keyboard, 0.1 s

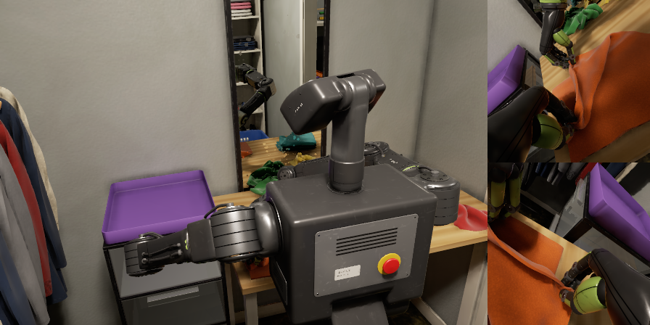R 21 749 1130, 2 100 1, -100 2 -4, 3, tips 15 39 123, 21 56 126, 4 56 126, -13 50 122, -28 52 109. L -2 748 947, -2 99 11, 17 11 -98, 0, tips 11 -45 122, 21 -57 127, 4 -57 126, -12 -48 121, -27 -50 110. Base. Camera 1580, -2 40 92, 100 6 0

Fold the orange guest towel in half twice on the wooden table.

R> d2 r5 x3
